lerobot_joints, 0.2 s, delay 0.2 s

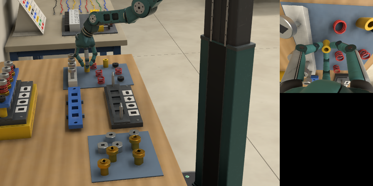R joints 64 34 45 11 -40 162, 332 -480 889, 0 0 -100, -61 79 0, 22, tips 0 -20 152, 17 10 151, -17 10 151. Torso joints 832. Base. Camera 1220 1391 1627, -49 -77 -40, -84 54 -1
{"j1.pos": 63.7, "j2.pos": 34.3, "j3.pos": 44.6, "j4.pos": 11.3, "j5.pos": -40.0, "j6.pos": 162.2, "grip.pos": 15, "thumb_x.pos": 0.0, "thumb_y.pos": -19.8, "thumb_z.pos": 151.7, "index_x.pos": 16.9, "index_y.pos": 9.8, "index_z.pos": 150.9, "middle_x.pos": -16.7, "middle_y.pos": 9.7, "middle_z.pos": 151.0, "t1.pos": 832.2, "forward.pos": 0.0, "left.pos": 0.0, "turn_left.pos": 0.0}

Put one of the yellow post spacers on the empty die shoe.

{"j1.pos": 61.0, "j2.pos": 25.2, "j3.pos": 74.1, "j4.pos": 11.1, "j5.pos": -60.7, "j6.pos": 163.0, "grip.pos": 5, "thumb_x.pos": 0.0, "thumb_y.pos": -11.9, "thumb_z.pos": 148.6, "index_x.pos": 7.7, "index_y.pos": 4.1, "index_z.pos": 146.8, "middle_x.pos": -7.4, "middle_y.pos": 4.0, "middle_z.pos": 147.0, "t1.pos": 832.2, "forward.pos": 0.0, "left.pos": 0.0, "turn_left.pos": 0.0}
